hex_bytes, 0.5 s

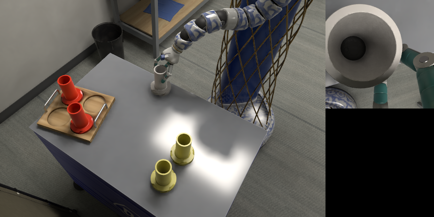R -25 1010 935, -56 81 -18, -30 0 95, 47, tips 0 -68 145, 11 8 146, -11 8 146. Camera 1115, -1 82 57, 100 1 0

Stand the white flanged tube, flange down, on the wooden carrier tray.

800800800800800800CC280085284D80080080082D7B67DB
